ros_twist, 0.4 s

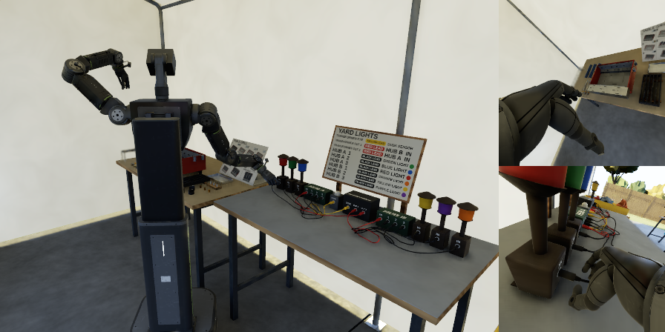R 402 -597 858, 17 -41 -89, -87 -49 6, 15, tips 14 20 90, 15 59 91, 6 37 59, -8 34 53, -18 33 48. L 480 305 1461, 0 0 -100, -100 0 0, 81, tips 13 10 103, 18 -89 104, 3 -90 105, -11 -90 102, -24 -88 86. Base. Camera -1594 -352 1570, 96 -4 -28, -4 -100 0

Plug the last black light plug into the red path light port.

right_twist: {linear: {x: -0.005, y: 0.008, z: 0.035}, angular: {x: 0.00, y: 0.00, z: 0.00}}
right_gripper: {position: 0.016}
right_thumb: {thumb_x: 0.000, thumb_y: 0.000, thumb_z: 0.000}
right_index: {index_x: 0.000, index_y: 0.000, index_z: 0.000}
right_middle: {middle_x: 0.000, middle_y: 0.000, middle_z: 0.000}
right_ring: {ring_x: 0.000, ring_y: 0.000, ring_z: 0.002}
right_little: {little_x: -0.001, little_y: 0.000, little_z: 0.005}
left_twist: {linear: {x: 0.000, y: 0.000, z: 0.000}, angular: {x: 0.00, y: 0.00, z: 0.00}}
left_gripper: {position: 0.081}
left_thumb: {thumb_x: 0.000, thumb_y: 0.000, thumb_z: 0.000}
left_index: {index_x: 0.000, index_y: 0.000, index_z: 0.000}
left_middle: {middle_x: 0.000, middle_y: 0.000, middle_z: 0.000}
left_ring: {ring_x: 0.000, ring_y: 0.000, ring_z: 0.000}
left_little: {little_x: 0.000, little_y: 0.000, little_z: 0.000}
cmd_vel: {linear: {x: 0.000, y: 0.000}, angular: {z: 0.000}}
